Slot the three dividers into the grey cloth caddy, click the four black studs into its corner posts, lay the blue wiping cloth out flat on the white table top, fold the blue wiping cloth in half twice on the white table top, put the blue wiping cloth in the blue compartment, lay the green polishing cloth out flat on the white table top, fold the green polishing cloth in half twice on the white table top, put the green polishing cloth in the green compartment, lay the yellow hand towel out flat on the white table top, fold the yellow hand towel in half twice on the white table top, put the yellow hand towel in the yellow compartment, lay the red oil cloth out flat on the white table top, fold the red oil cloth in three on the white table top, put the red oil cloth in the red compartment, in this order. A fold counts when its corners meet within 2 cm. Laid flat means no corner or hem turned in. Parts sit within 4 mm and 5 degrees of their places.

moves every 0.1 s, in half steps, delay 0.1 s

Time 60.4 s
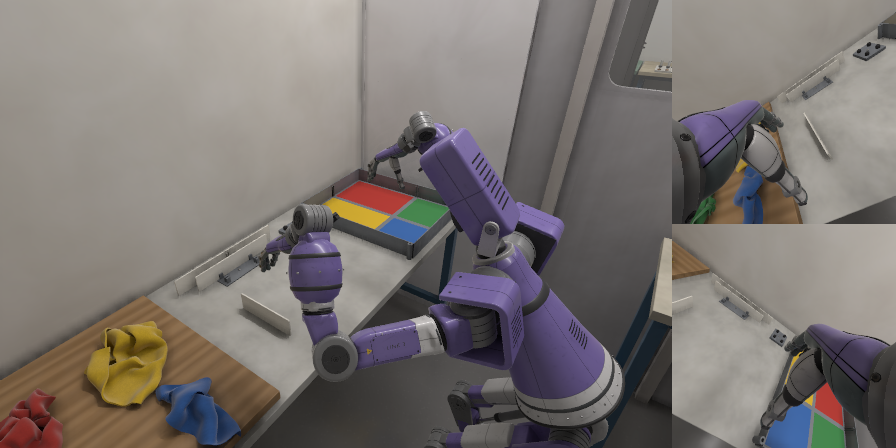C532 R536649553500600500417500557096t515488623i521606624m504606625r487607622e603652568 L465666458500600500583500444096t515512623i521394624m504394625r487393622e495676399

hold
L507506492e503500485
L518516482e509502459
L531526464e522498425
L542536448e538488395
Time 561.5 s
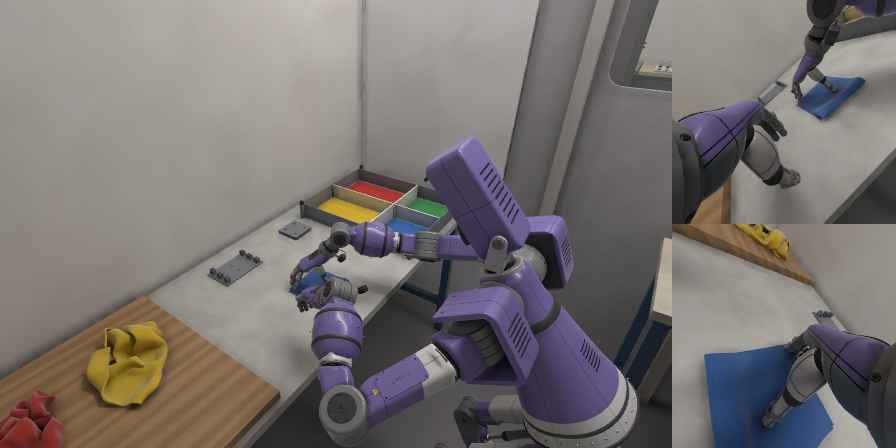C532 R473737530498600501400498491096t515488623i521604625m504607625r488607622e571696527 L481716471491599512561515422059t514490624i521416625m504416625r487415621e501689373

R556504496
R556504496
R555502498500498498500t501499500m499499500
R553502500
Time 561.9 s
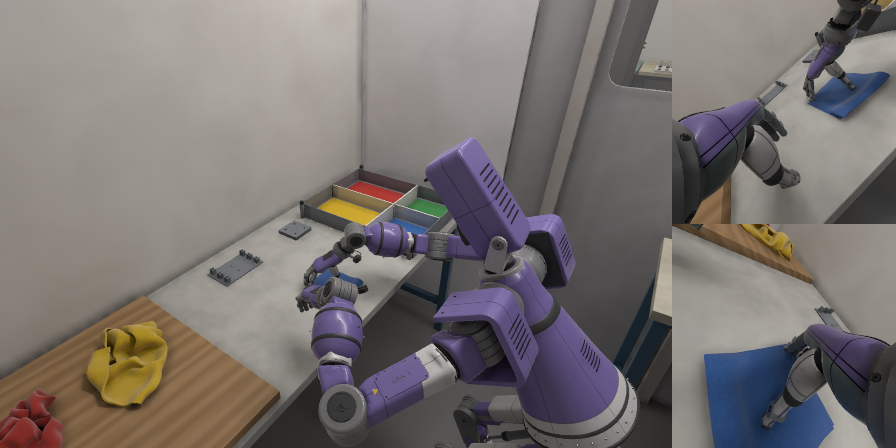C532 R486737529498600501400498491096t514488623i521604625m504607625r488607622e583702535 L481715471491599512561515422059t514490624i521416625m504416625r487415621e501688373

R553502498m499498500
R553504498
R555504498
R555504498
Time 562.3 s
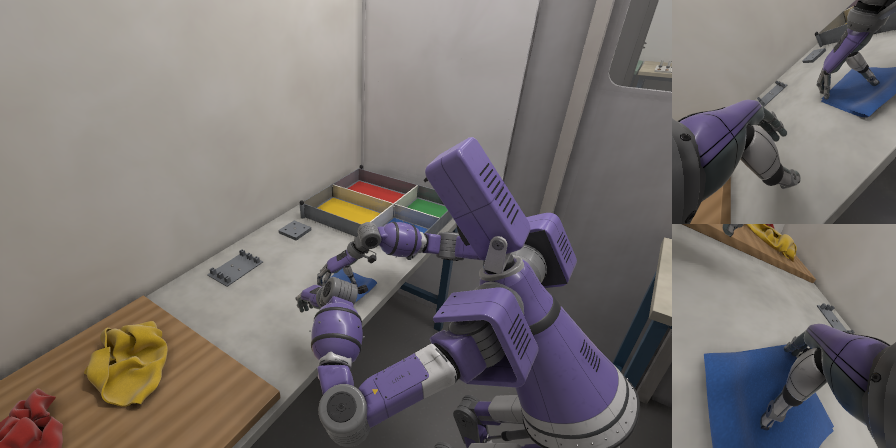C532 R497737528498600501401498490096t515487623i521604625m503607625r488607622e594706540 L481715471491599512561515422059t514490624i521416625m504416625r487415621e501688373

R557504500i500502499m501499501
R555504498498498498500i500503499
R555504498m501498501
R555504498t500501500
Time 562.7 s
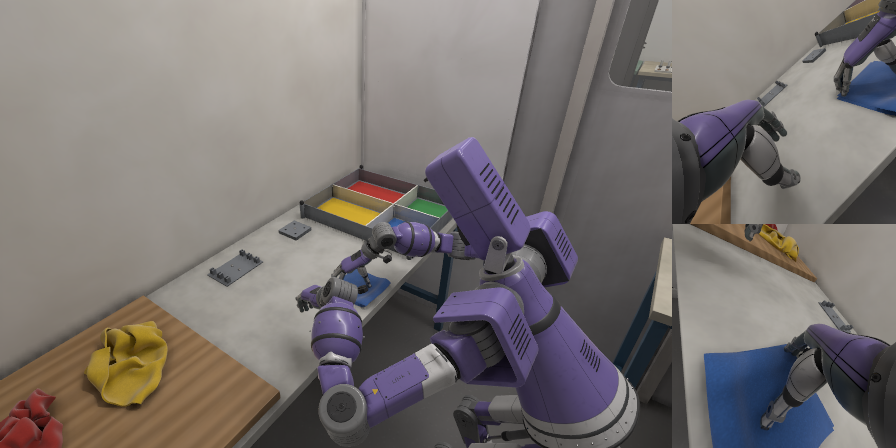C532 R509737528498600500401498490096t515487623i521604625m504607625r488607622e605708544 L481715471491599512561515422059t514490624i521416625m504416625r487415621e501688373

R551502501i500501500e546492514
R543502501i500499500
R531502499
R514502499
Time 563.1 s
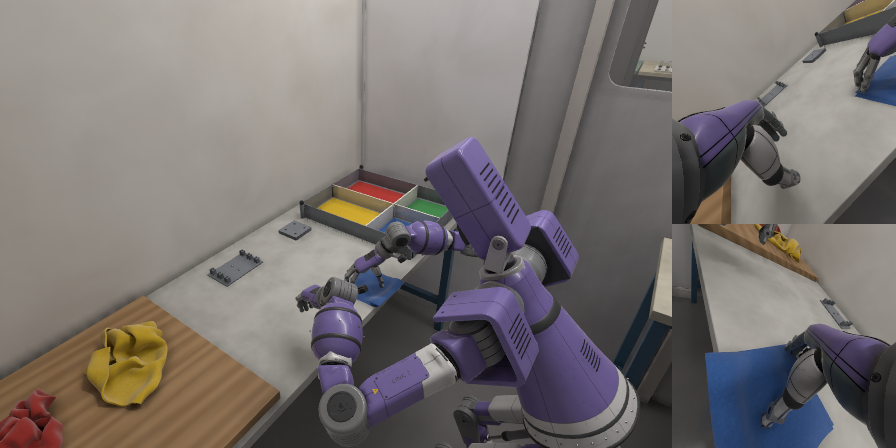C532 R520737528498600500401498489096t515488623i521606624m504607625r488607622e616707547 L481715471490599512561515422059t514490624i521416625m504416625r487415621e501688372

R504502501t500499500
Rm500497500
hold
hold
hold
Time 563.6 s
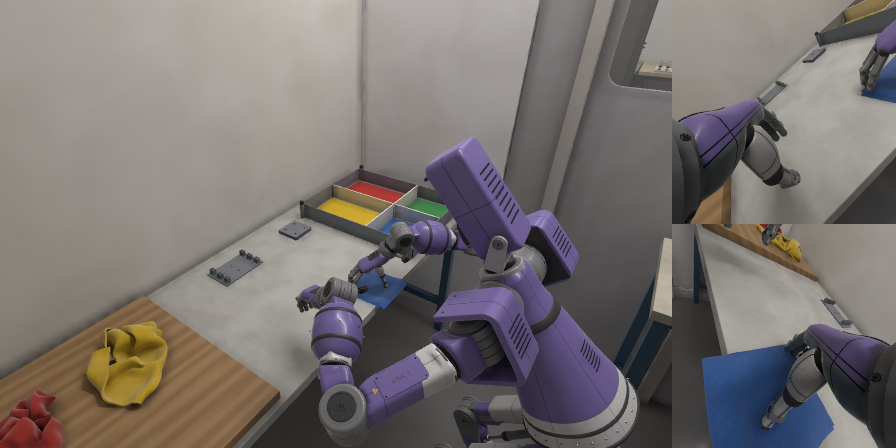C532 R523737527498600500401498489096t515487623i521606624m504606625r488607622e618707548 L481715471490599512561515422059t514490624i521416625m504416625r487415621e501688372

Rt500501500m499499501
hold
R498494500
R498482500t501501500
R498464500t501500500
R498452500500502502500t500502501i500498501m500498500r500497500
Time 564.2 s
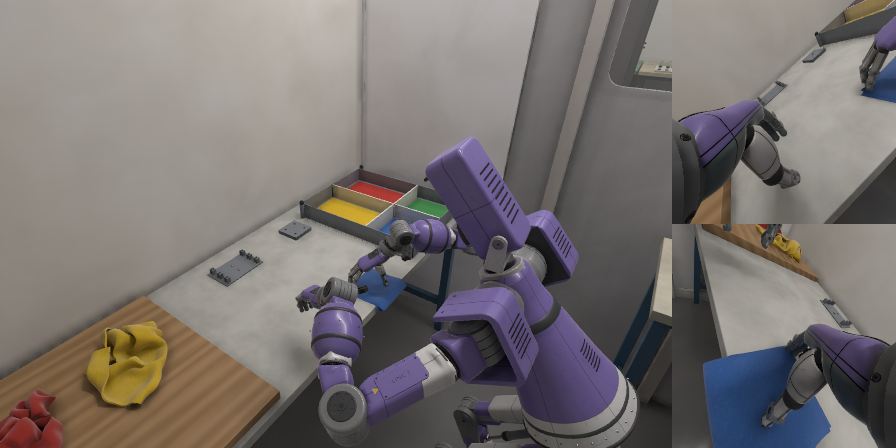C532 R523735527499600500401499489096t515489623i521606624m503605626r488607622e617706548 L481716471490599512561515422059t514490624i521416625m504416625r487415621e501688373

R500460502502510508500
R503474503503520514500t499504501i500495501m501500499r500499500
R507486505502526518500i500497501r500497500
R507488505502528520500t500507502i500496501m501500500r500495500
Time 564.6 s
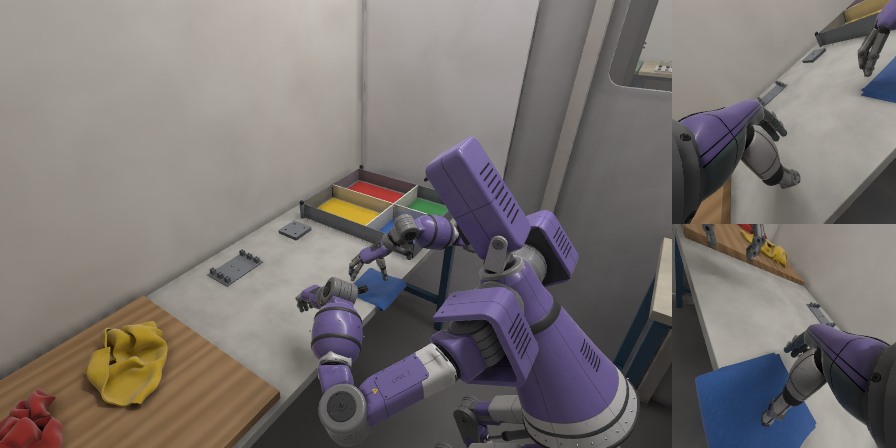C532 R523727528491600502400491500096t515492624i521602625m504604625r488604622e618705549 L481715471491599512561515422059t514490624i521416625m504416625r487415621e501688373

R507488503502526520500t500503500i500497500m500496500r500497500
R507490503502526520500t500504500i500495500m500495500r500496500
R507490503502528520500m500495500r500496500
R506490501502526518500t500503500i500496500m500495500
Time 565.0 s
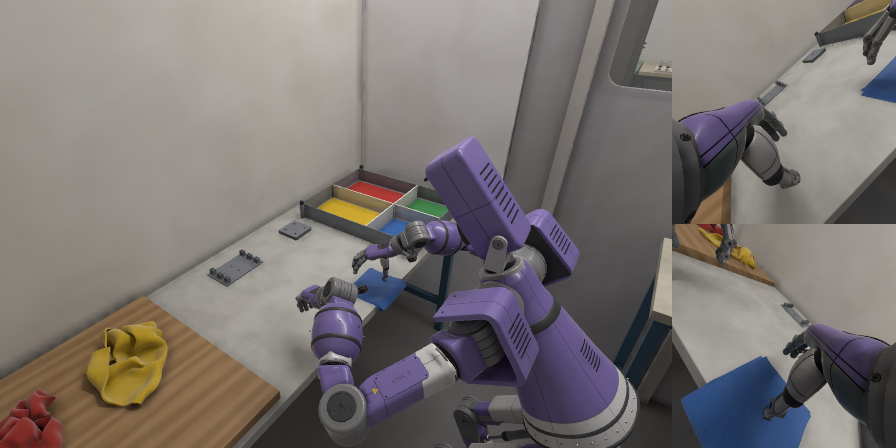C532 R524724529477597507405476520087t515497625i521597626m504600625r488599622e624708547 L481715471491599512561515422059t514490624i521416625m504416625r487415621e501688372

R508492498504524520500t500503500m500495500r500496500
R510492500507522523500i500499500m500499500r500496500
R512494497512518524500t500500499m500499500r500500499
R512496497514516526500t500501500i500499500m500499500r500498500
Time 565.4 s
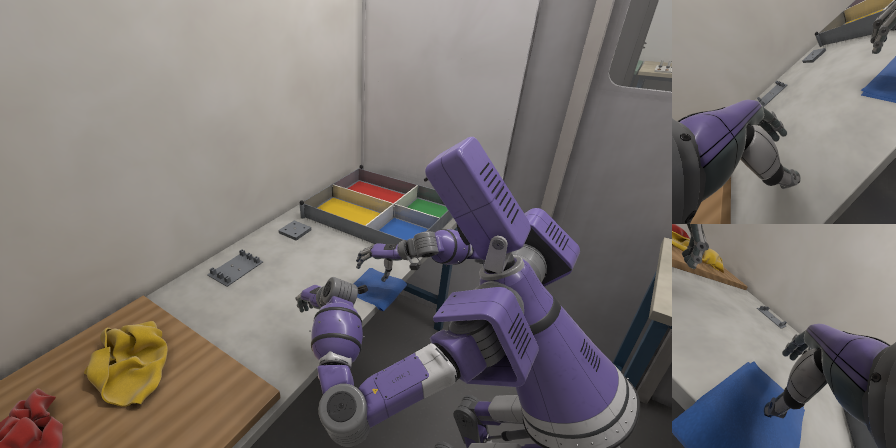C532 R525722529463592516415460535080t515500625i521594626m504596625r488594622e627714544 L481715471491599512561515422059t514490624i521416625m504416625r487415621e501688372

R513498495514514526500t500506501i500496500m500497500e528526477
R513498495514514526500t500504500i500497500m500496500r500496500
R515498495514516528500t500503500i500499500m500499500r500498500
R515502495514514526500t500507500i500497500m500498500r500498500
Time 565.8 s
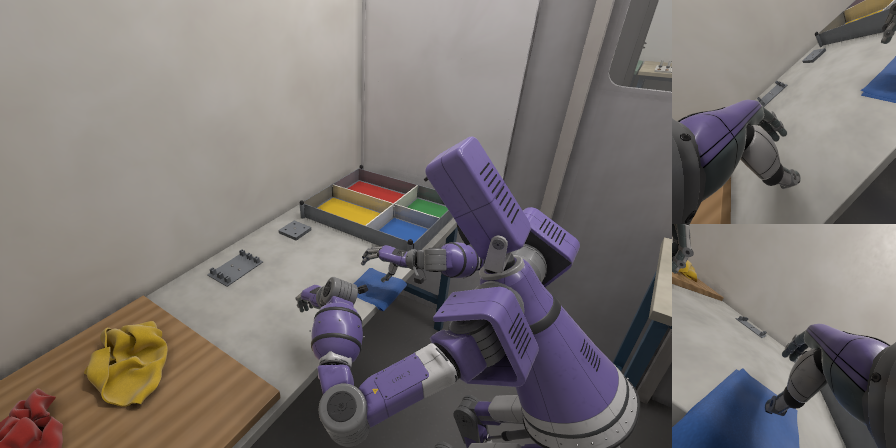C532 R528721529449581530429441538073t515504625i521591626m504593625r488591622e633720539 L481715471491599512561515422059t514490624i521416625m504416625r487415621e501688372

R517506492516514525500t499500500i500498500m500497500
R518508490516514525500t500504500i500497500m500498500
R533518480516510527500t500497500i500500499m500498500e548524459
R547528473518504527500i500501500
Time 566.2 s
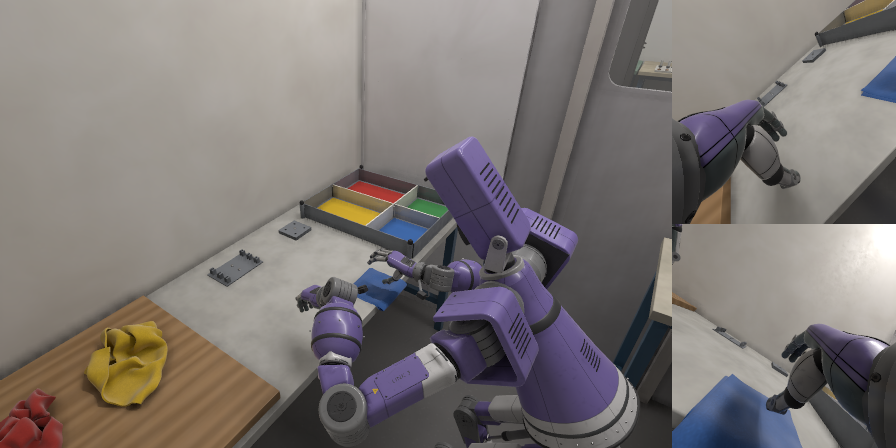C532 R531721527438565543446424537067t515507625i521589626m504590625r488590622e640728530 L481715471491599512561515422059t514490624i521416625m504416625r487415621e501688372

R558536465521500528500i500501500
R556542459520500526500e567504459
R547548463517500523500
R535554472515500519500
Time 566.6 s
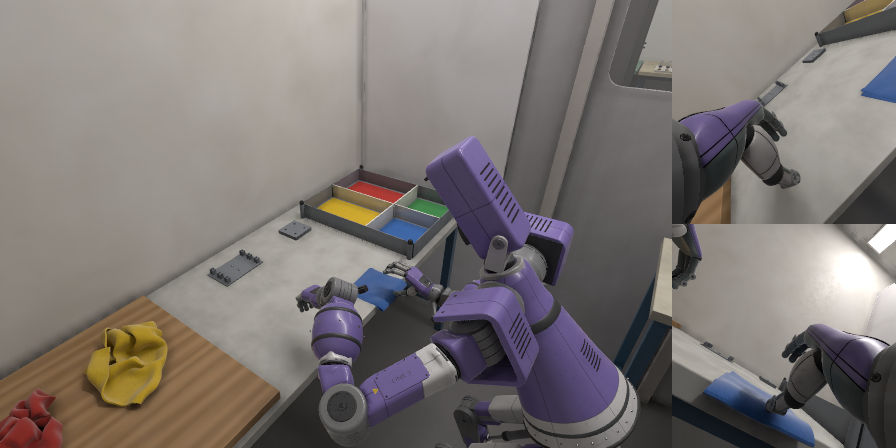C532 R543729519427545552463411526070t515505625i521590625m504590625r488590622e655729521 L481715471491599512561515422059t514490624i521416625m504416625r487415621e501688372

R517562486509500512500
R502562500
R488552511
R476532520i500498500m500498500r500499500
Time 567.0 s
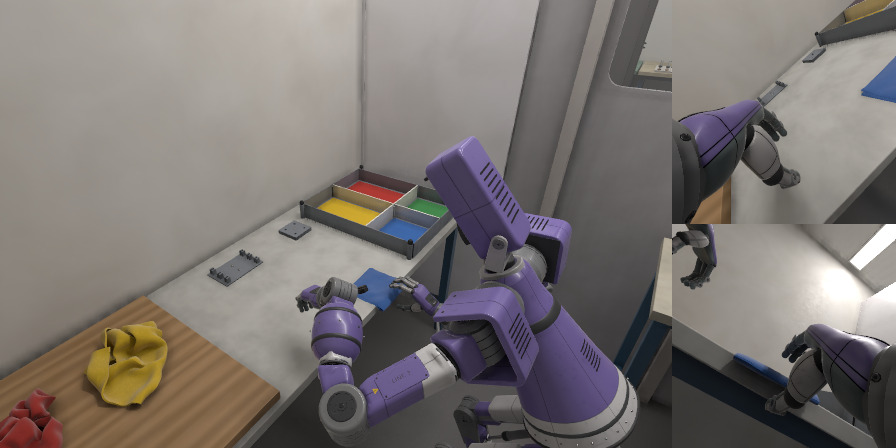C532 R546741517424536554470407521070t515504625i521590625m504590625r488590622e658731516 L481716471491599512561515422059t514490624i521416625m504416625r487415621e501688372

R468516522i500499500m500499500r500498500
R470502521t500505500i500496500m500498500r500494500
R482494512t500502500m500496500r500497500
R498490500t500507500i500491500m500491500r500493500
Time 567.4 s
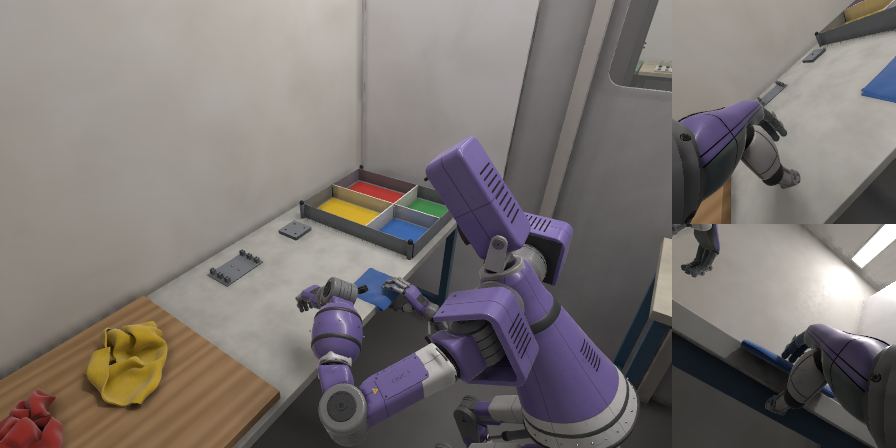C532 R539744522424536554470407521066t515507625i521587625m504588625r488586622e653733516 L481716471490599512561515422059t514490624i521416625m504416625r487415621e501688372

R505486497t500509500i500488500m500488500r500489500
R508486498t500509500i500488500m499488500r500488500
R505486497t500509500i500488500m499488500r500488500
R505486495t500503500i500495500m500495500r500495500
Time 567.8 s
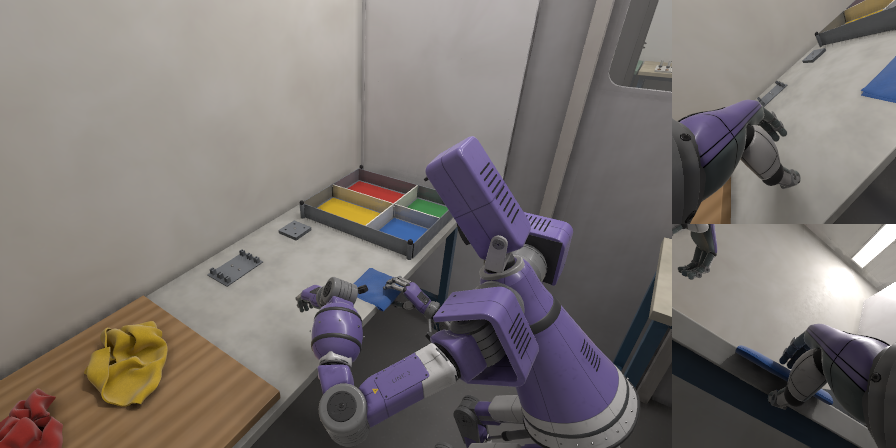C532 R540741521424537554470407521044t515515625i521574625m504574625r488575622e654733517 L481715471490599512561515422059t514490624i521416625m504416625r487415621e501688372

R505488495t500503500i500495500m500495500r500495500e502496508
R503490497t500505500i500495500m500495500r500495500
Ri500495500m500495500r500495500
R502498500t500506500i500495500m500495500r500495500
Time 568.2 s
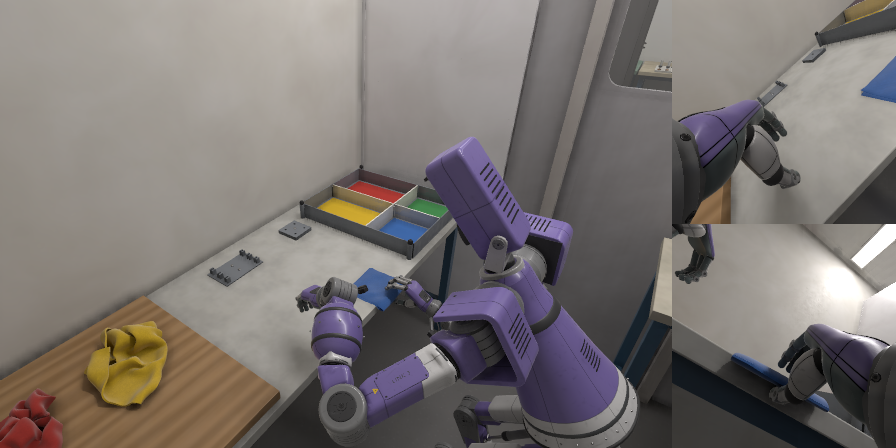C532 R541739520424537554470407521031t515521625i521566626m504567625r488568622e654732518 L481716471491599512561515422059t514490624i521416625m504416625r487415621e501688373

R502500500t500507500i500495500m500495500r500495500
Rt500507500i500495500m500495500r500495500
Rt500507500i500494500m500495500r500495500
Rt500507500i500494500m500495500r500495500
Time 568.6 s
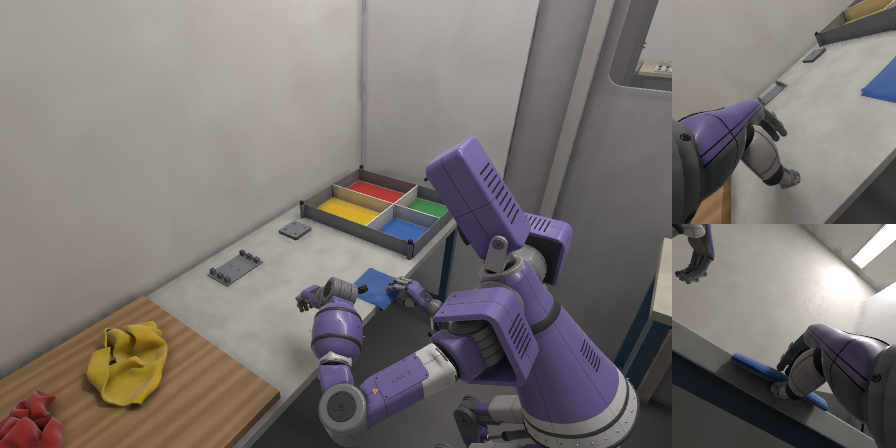C532 R541739520424537554470407521017t515528625i521560626m504561625r488561622e655732518 L481715471490599512561515422059t514490624i521416625m504416625r487415621e501688373

R500498500t500507500i500494500m500495500r500495500
R500496500t500507500i500494500m500494500r500494500
R500498500t500507499i500494499m500494499r500494500
Rt500507500i500493499m500494500r500494500
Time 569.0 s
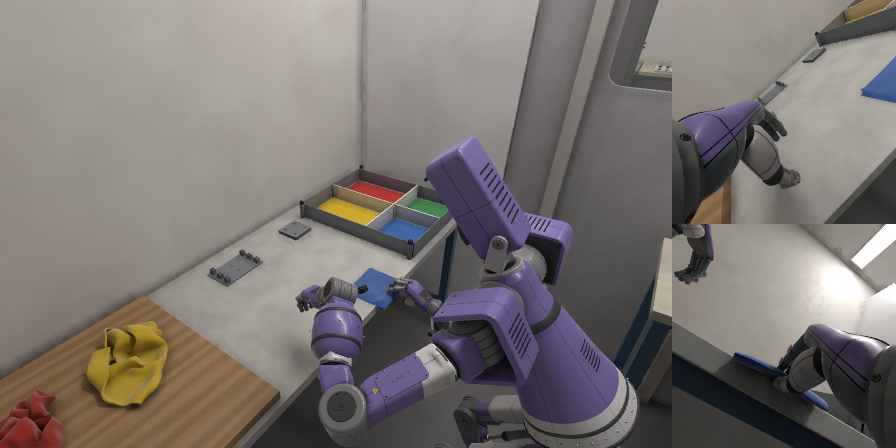C532 R541738520424536554470407521003t515536625i521554626m504554626r488555622e655732518 L481715471490599512561515422059t514490624i521416625m504416625r487415621e501688373

R500502502t500507499i500493498m500494499r500494500
Rt500503499m500493499r500495500
Rt500511497m501496498
Rt501518494i499490496m501495497
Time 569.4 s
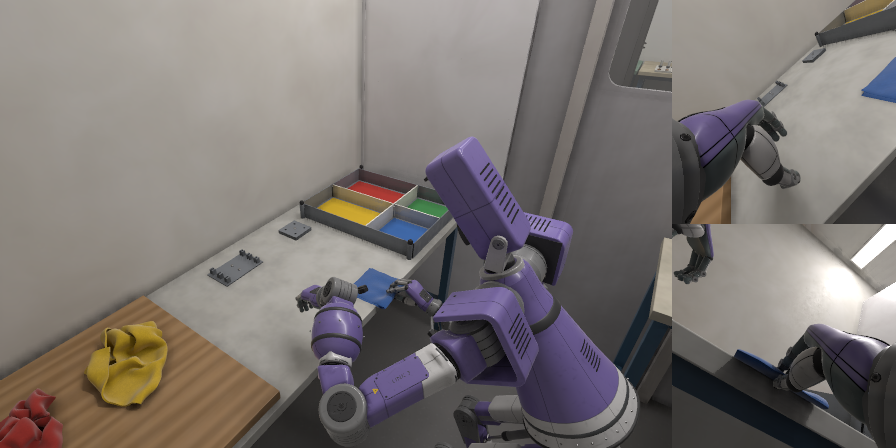C532 R542738521424536554470407521002t515535626i522552626m503551627r488549622e655732518 L481715471490599512561515422059t514490624i521416625m504416625r487415621e501688373

Rt502525491i498487495m501494496
hold
Rr500498499
R500502500
R497494503498500498500
